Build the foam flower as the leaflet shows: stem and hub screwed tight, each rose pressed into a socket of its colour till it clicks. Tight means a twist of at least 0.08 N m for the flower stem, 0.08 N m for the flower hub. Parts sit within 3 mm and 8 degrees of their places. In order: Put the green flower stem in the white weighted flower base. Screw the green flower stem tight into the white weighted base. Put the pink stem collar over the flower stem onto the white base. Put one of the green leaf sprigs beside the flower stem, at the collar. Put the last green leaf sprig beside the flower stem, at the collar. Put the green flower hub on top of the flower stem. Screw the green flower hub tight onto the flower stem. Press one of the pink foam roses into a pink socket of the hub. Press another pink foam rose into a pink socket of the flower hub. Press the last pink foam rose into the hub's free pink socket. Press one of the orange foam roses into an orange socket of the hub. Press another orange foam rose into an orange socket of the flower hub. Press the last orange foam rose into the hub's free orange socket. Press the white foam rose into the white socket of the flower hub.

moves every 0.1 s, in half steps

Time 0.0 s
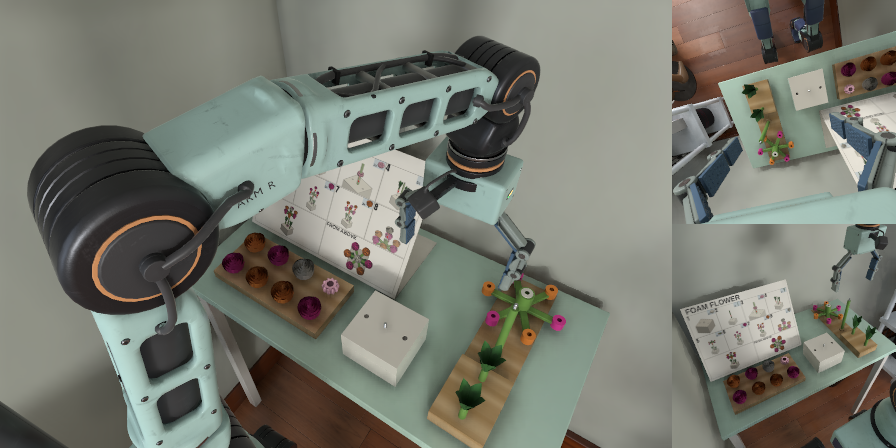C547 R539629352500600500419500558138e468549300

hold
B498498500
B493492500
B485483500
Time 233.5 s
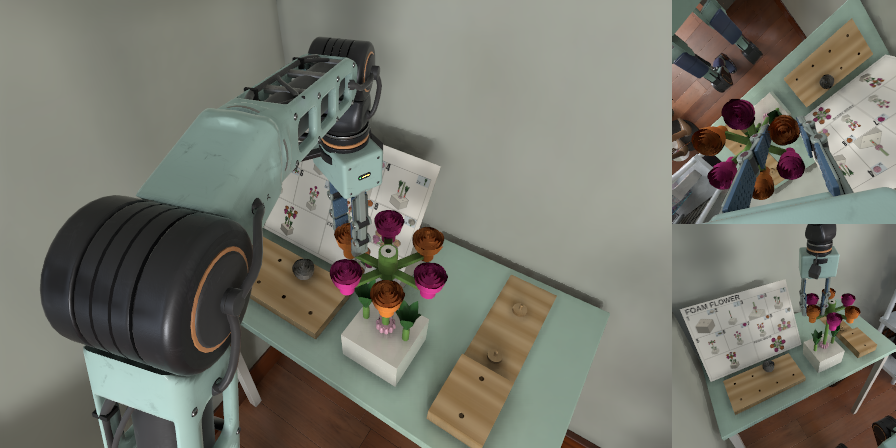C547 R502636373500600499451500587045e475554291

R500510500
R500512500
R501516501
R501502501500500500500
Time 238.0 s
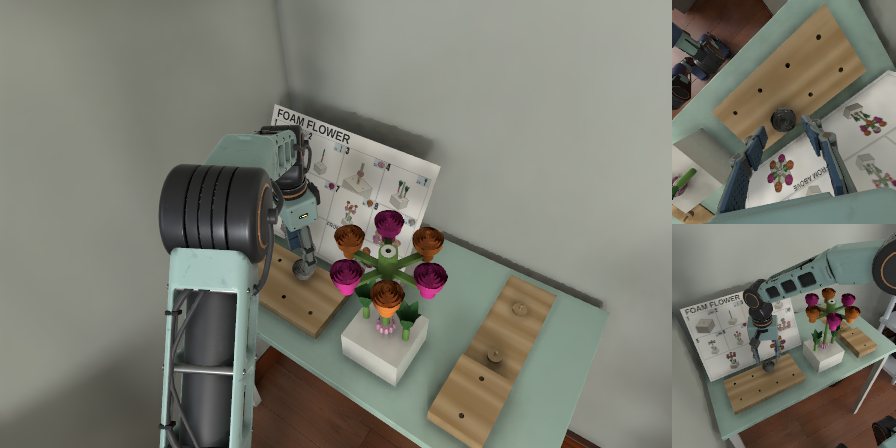C547 R476686404500600500451500587062e472576327

R499518499500500500503
R499536499500500500497
R497544497
R499540499
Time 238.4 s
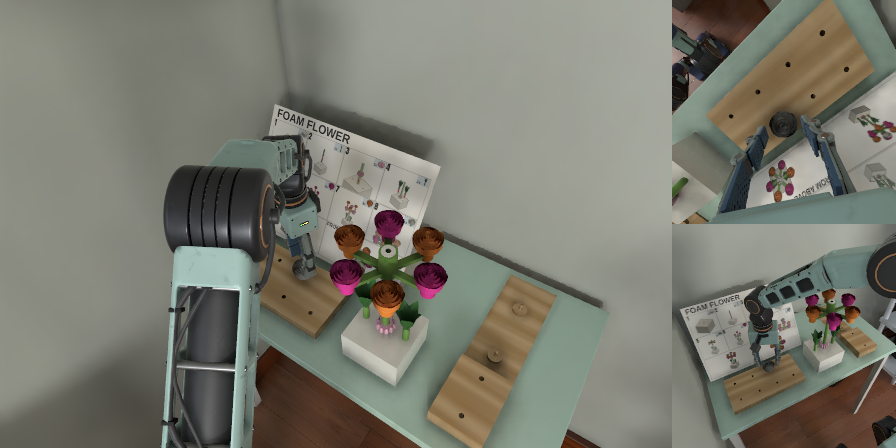C547 R475692404500600500451500587059e472578328

R499534499
R500524500500500500460
R500510500500500500460
R500502500500500500460
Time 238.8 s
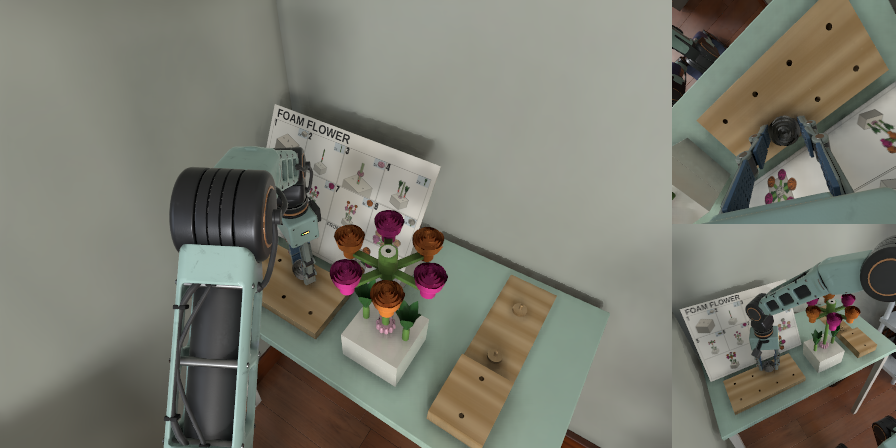C547 R475697404500600499451500587048e472580330

R500502500501500501490
R500498500501500501490
R500478500500500500490
R500452500
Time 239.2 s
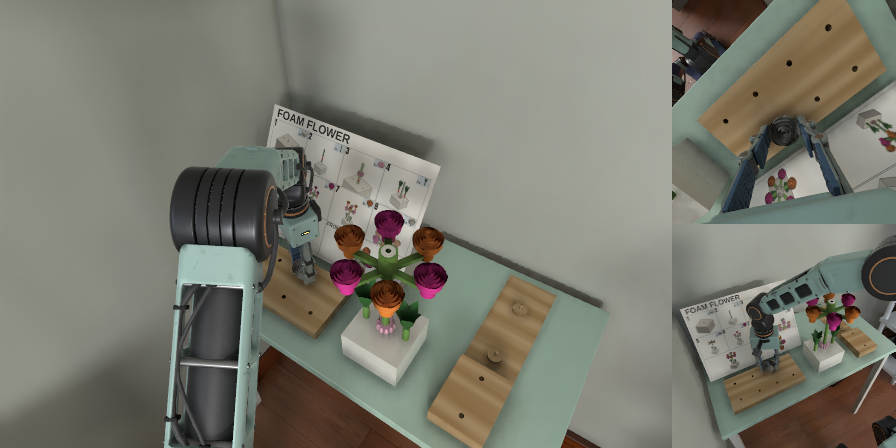C547 R475696404500600500451500587047e473579329

R500424500
R501408499
R505390497
R511382494
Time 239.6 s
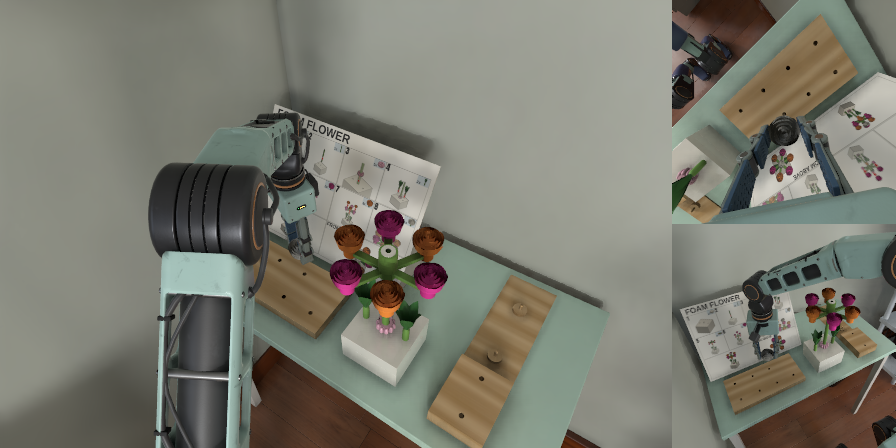C547 R476679404500600500451500587046e472572323

R516378490
R523378486
R531384477
R539386468
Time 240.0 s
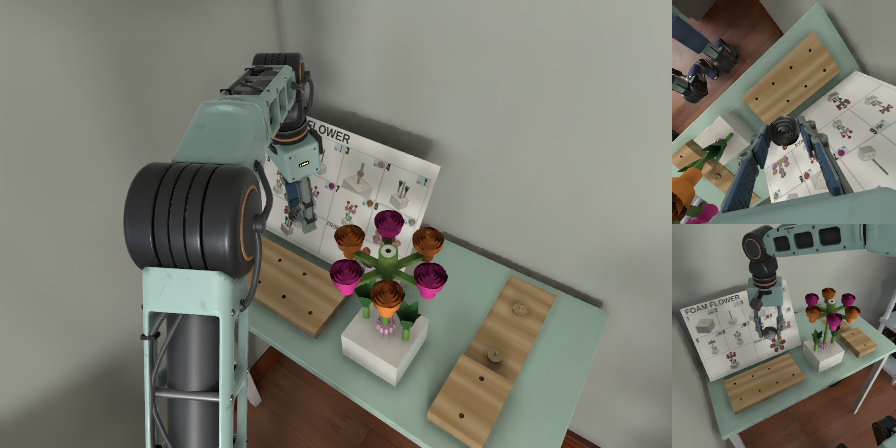C547 R480650400500600501451499587046e473565314

R547392459
R552402450
R561410439
R564422431
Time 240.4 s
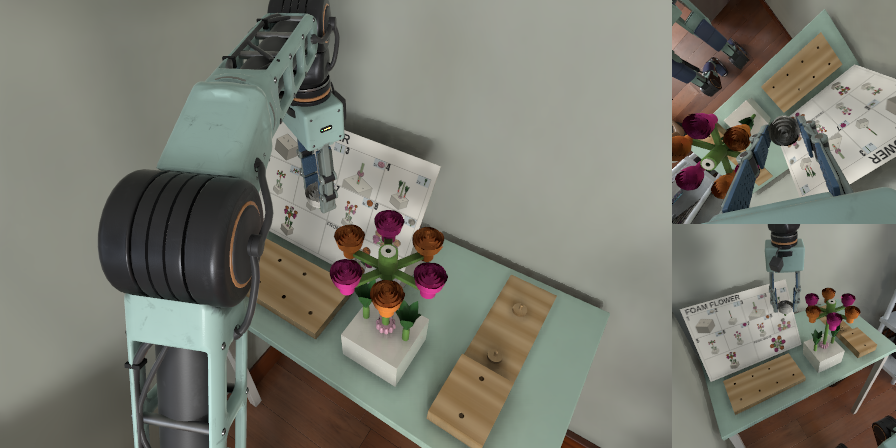C547 R492627390500600501451499587046e475559303

R569434425
R576448420
R580468416
R574490419
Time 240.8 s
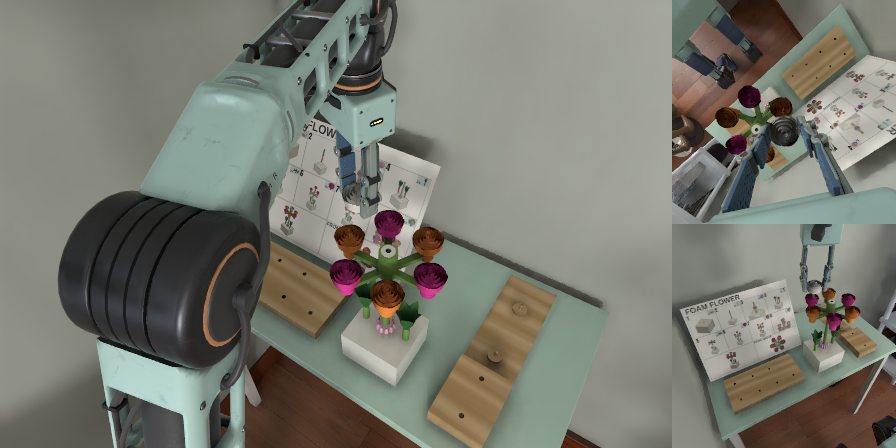C547 R508616372499600501451499587046e476554291

R556516437
R536534457
R516536479
R505526494
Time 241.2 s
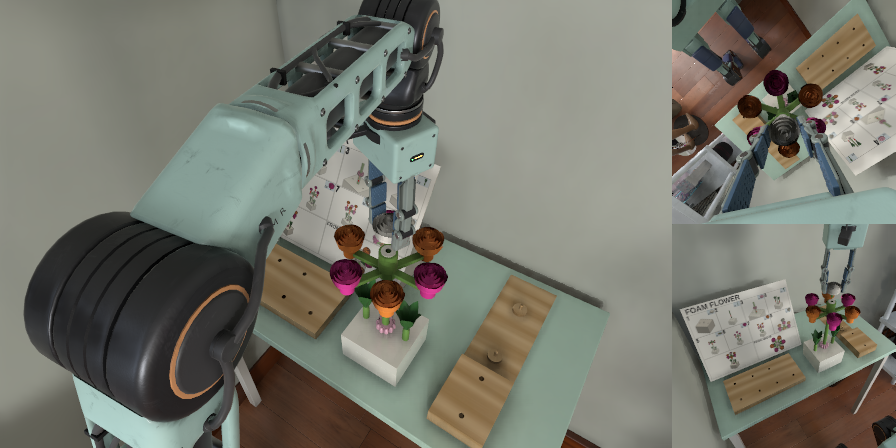C547 R517621362499600500451500587046e476552285

R500512500
hold
hold
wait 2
R500502500
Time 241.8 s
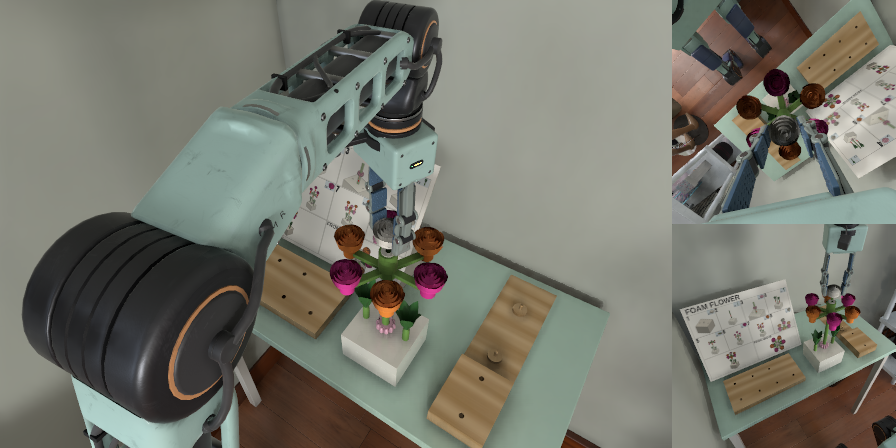C547 R517623362500600500451500587046e476552284

R499504499
R499506499
R499508499
R500510500
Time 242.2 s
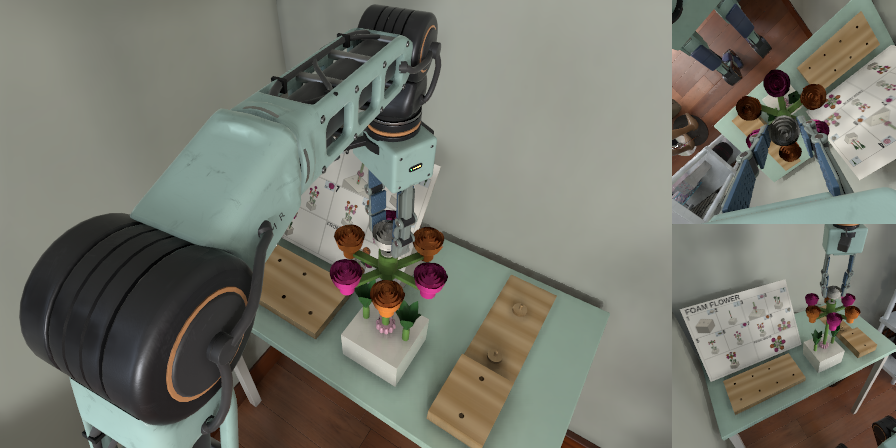C547 R517624362500600500451500587046e476552284

R500512500
R500512500
R500510500
R500510500
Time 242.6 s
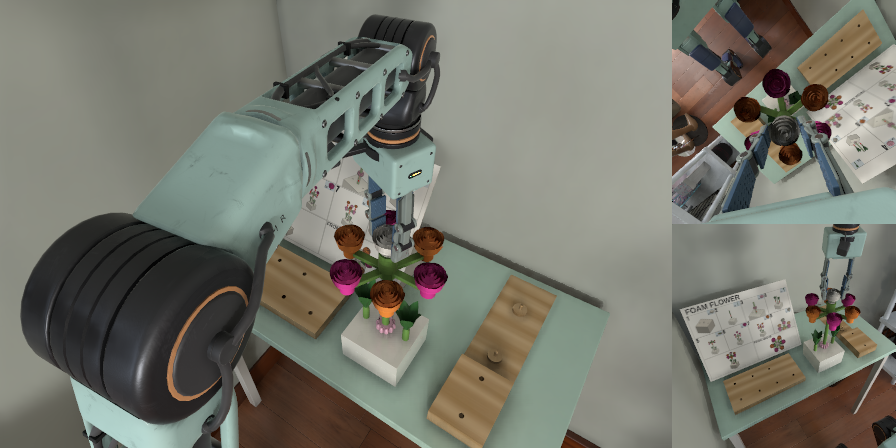C547 R517626362500600500451500587046e476552284

R500512500
R500512500
R500512500
R500514500
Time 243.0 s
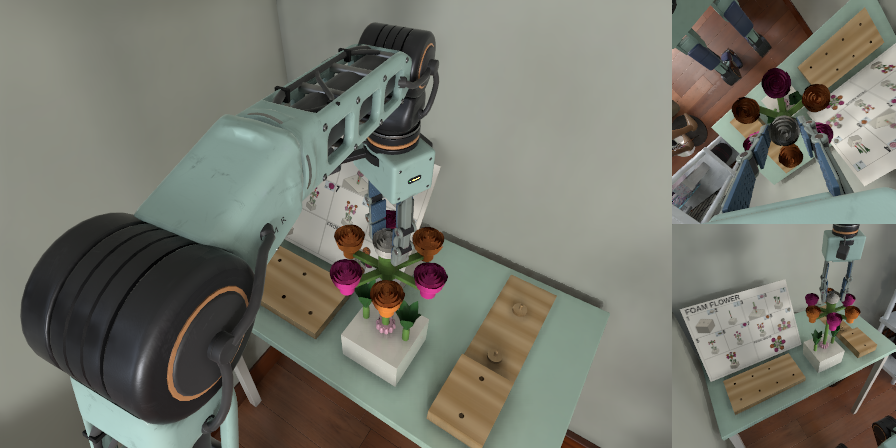C547 R517628362500600500451500587047e476552284

R500518500
R500500500
hold
hold
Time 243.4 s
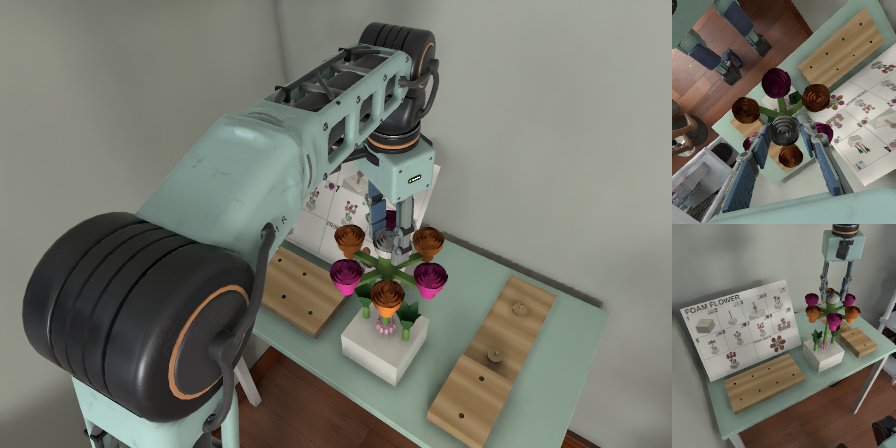C547 R517628362500600500451500587046e476552284

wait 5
R500498500
hold
hold
R500498500500500500514
R500498500500500500512
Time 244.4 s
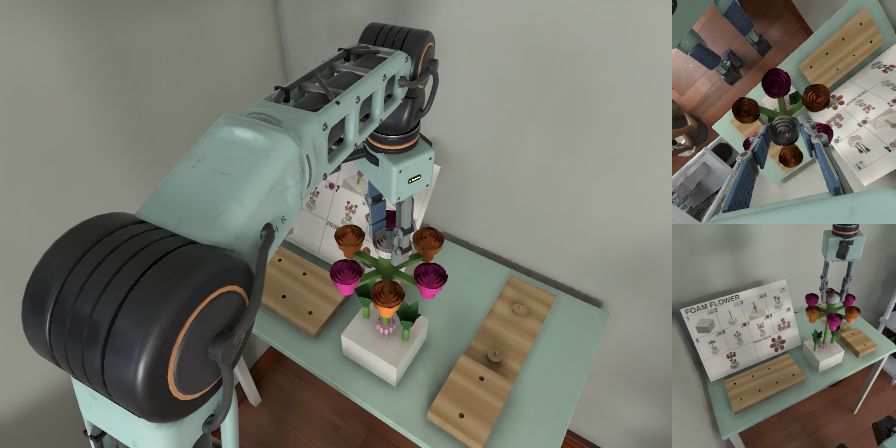C547 R517628362500600500451500587046e476552285

hold
hold
R500490500
R500470500
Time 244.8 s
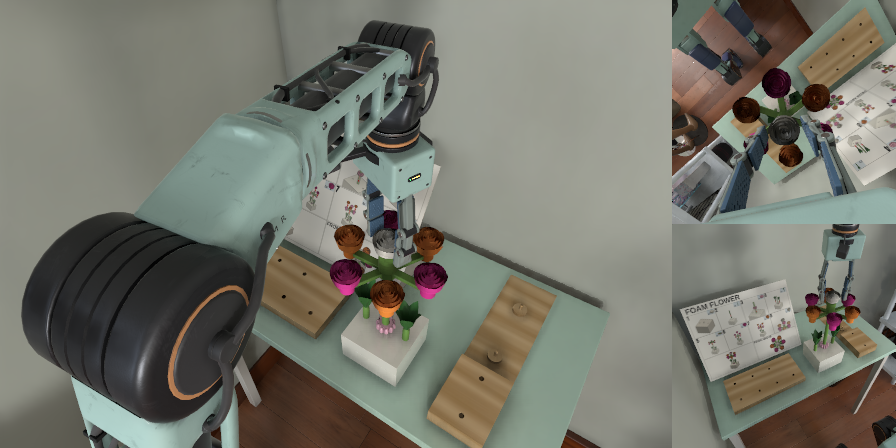C547 R517628362500600500451500587059e476552284

R497450500
R493434499
R467434498500500500508
R429450496
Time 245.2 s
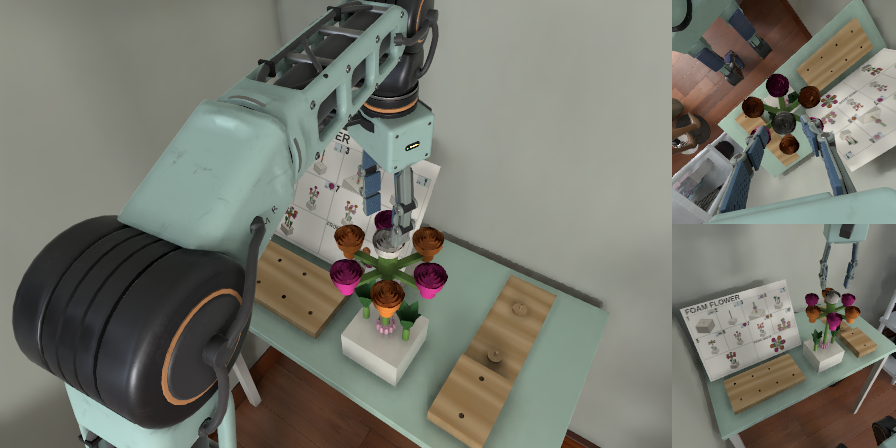C547 R515616361500600500451500587059e475552283

R408466496500500500514
R410472496
R430478497
R449486498
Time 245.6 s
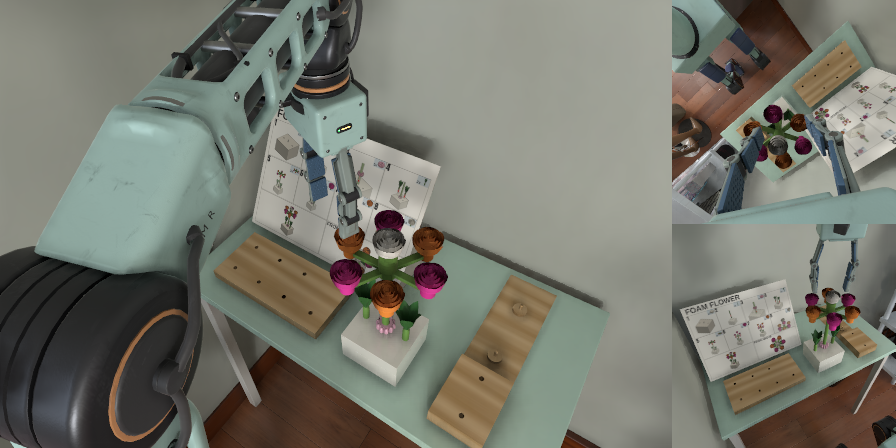C547 R496608361501600500451500587073e469550277

R470492498
hold
R499500501499500501505
hold
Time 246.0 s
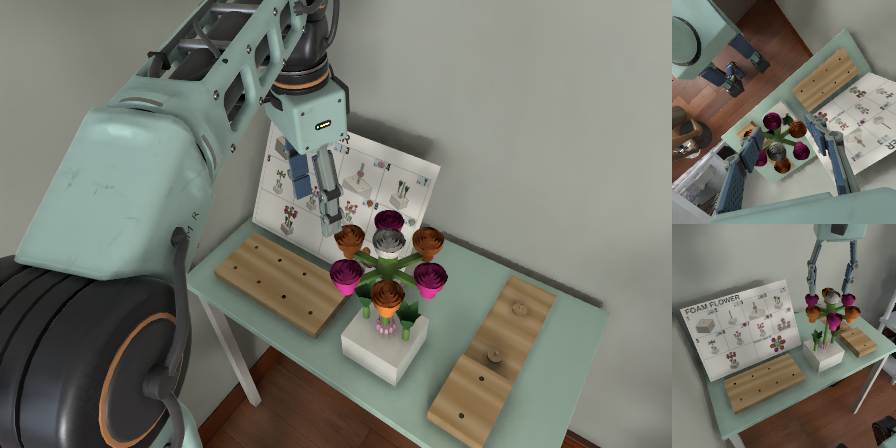C547 R492607360500600500451500587073e469550277

hold
R500500500500500500497
hold
hold
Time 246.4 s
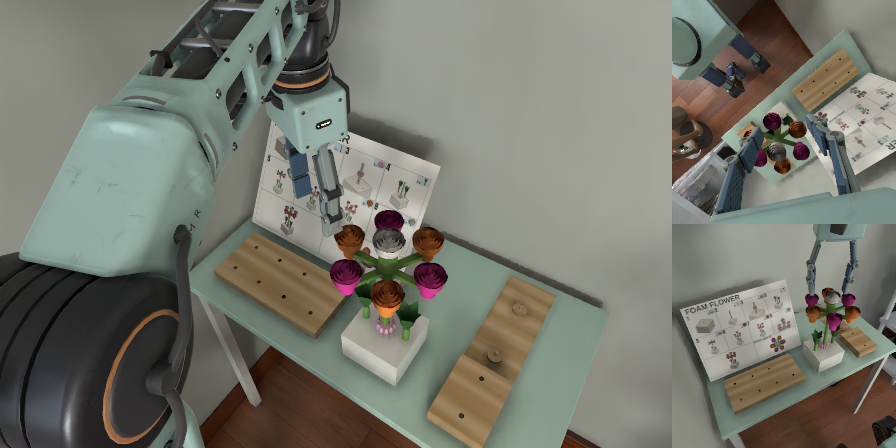C547 R492607360500600500451500587075e469550277

hold
hold
hold
hold
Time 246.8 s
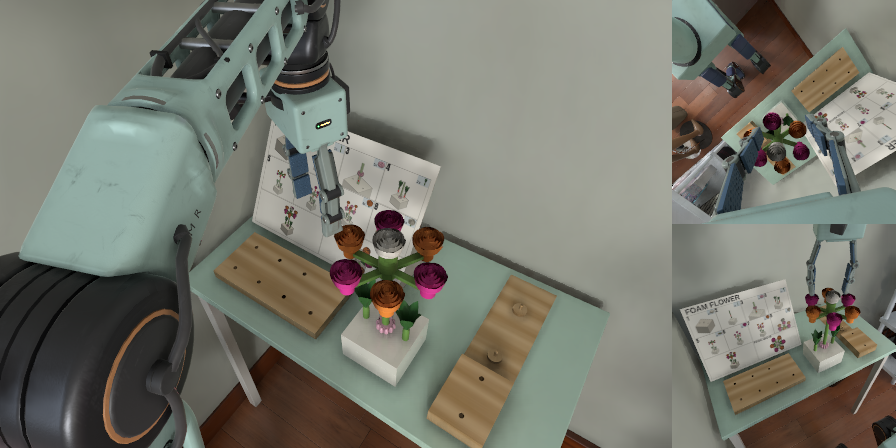C547 R492607360500600500451500587075e469550277

hold
hold
hold
hold
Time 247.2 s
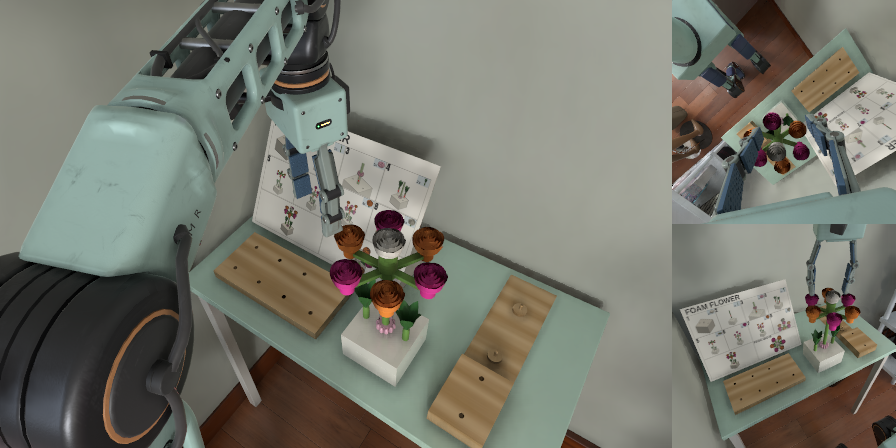C547 R492607360500600500451500587075e469550277

done
